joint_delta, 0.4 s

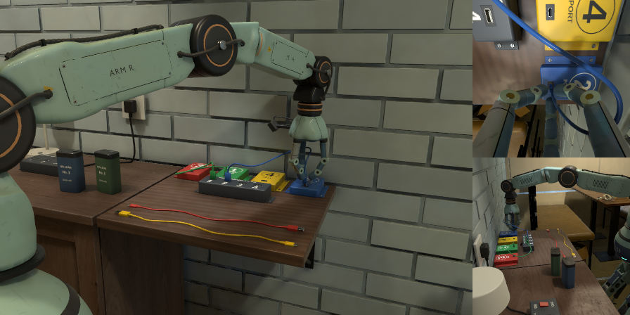R joints 31 63 34 5 75 6, 577 -359 855, 0 0 -100, 79 -61 0, 12, tips 0 -14 146, 12 7 147, -12 7 147. Torso joints 229. Base. Camera -418 -411 1159, 94 22 -26, 23 -97 1

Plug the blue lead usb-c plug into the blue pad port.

R500496508500496500488t500506498i492496497m508496497
